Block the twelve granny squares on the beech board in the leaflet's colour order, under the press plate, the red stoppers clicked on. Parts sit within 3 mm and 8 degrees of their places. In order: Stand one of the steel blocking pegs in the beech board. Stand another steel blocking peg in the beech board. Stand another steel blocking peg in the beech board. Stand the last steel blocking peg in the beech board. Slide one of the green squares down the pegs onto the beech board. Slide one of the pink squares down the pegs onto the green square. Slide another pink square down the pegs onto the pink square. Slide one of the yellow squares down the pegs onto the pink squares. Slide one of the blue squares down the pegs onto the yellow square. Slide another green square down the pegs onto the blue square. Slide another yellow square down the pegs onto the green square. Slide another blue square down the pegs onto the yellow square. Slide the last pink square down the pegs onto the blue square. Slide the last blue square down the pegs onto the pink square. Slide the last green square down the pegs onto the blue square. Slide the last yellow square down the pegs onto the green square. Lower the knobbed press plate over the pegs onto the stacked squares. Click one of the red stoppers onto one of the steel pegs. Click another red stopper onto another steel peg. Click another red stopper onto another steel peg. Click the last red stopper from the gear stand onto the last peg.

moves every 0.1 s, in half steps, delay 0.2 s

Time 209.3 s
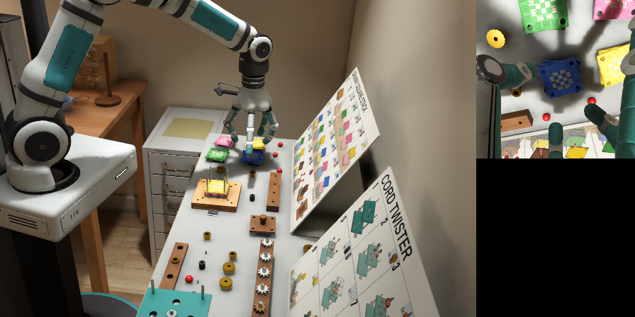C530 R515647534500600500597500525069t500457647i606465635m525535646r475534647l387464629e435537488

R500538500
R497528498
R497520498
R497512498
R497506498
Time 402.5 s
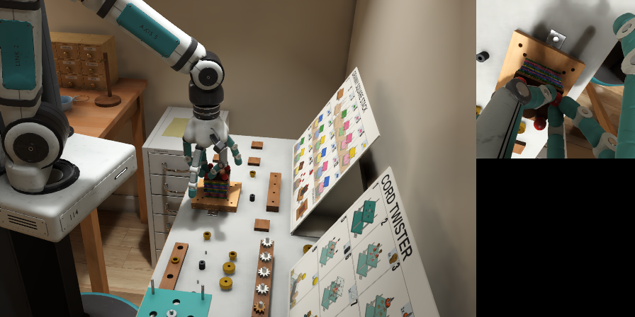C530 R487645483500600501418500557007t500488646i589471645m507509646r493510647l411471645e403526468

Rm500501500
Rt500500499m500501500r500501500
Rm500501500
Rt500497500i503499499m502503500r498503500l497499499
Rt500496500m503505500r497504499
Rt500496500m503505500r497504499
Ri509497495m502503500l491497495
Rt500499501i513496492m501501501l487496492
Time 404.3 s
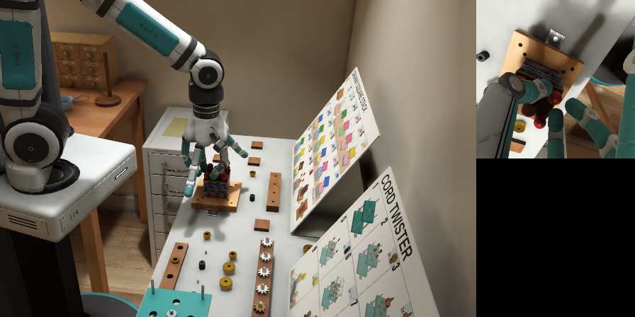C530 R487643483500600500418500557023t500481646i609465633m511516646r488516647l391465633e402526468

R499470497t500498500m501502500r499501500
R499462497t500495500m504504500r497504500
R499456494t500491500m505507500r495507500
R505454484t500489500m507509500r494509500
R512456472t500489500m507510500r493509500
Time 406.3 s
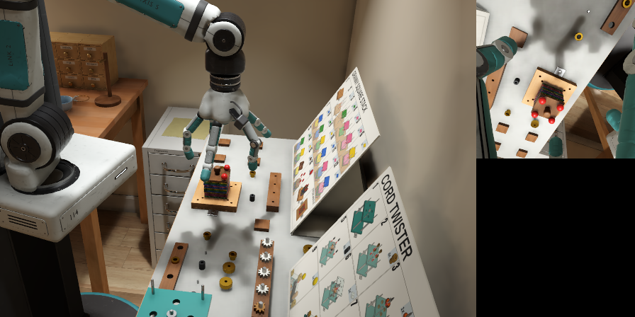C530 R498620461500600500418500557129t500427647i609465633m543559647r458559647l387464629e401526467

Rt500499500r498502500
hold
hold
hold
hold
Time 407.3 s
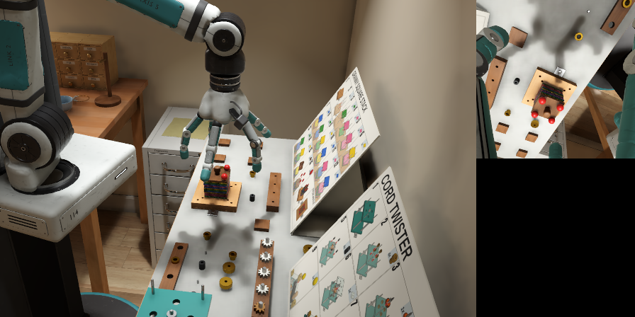C530 R498620461500600500418500557147t500418647i609465633m548566647r452566647l387464629e401526467

done
